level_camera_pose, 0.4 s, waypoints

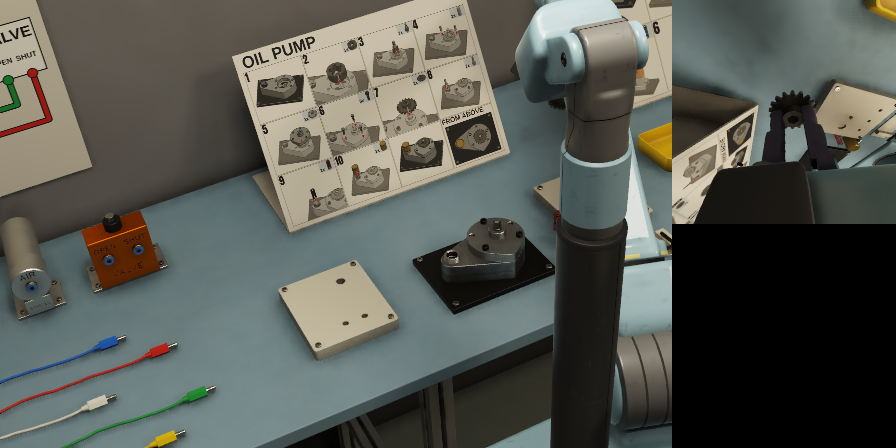R 273 852 1389, 0 100 0, 78 0 -62, 18. Camera 972, -7 61 79, 99 12 0
R568713597500600500578500438018

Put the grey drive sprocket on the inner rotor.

R551709565500600500579500439000
